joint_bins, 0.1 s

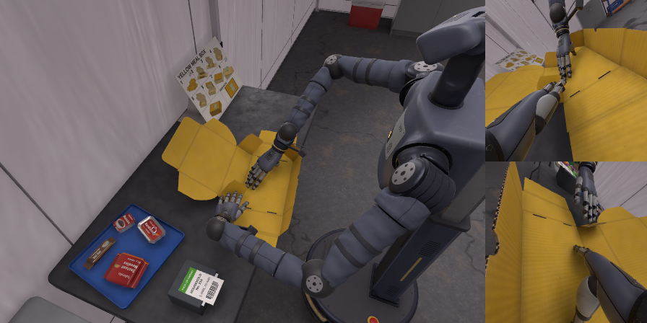R joints 75 28 -115 92 56 -25 25, 497 -30 753, 0 -3 -100, 51 86 -2, 96, tips -21 -27 105, 26 141 101, 3 153 102, -12 144 99, -33 115 94. L joints 31 37 -30 72 90 -72 -74, 544 232 780, 4 -17 -98, -22 96 -18, 29, tips 55 -104 74, 27 -143 97, 5 -154 102, -18 -145 98, -40 -122 86. Torso joints 696. Base. Camera 260 770 1759, 28 -62 -73, -92 -38 -3

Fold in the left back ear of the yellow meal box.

128 128 128 128 128 128 128 255 128 128 128 128 128 128 128 128 128 128 128 128 128 128 128 129 126 127 127 128 127 127 75 128 128 128 128 128 128 128 128 128 128 128 128 128 128 128 128 128 128 128
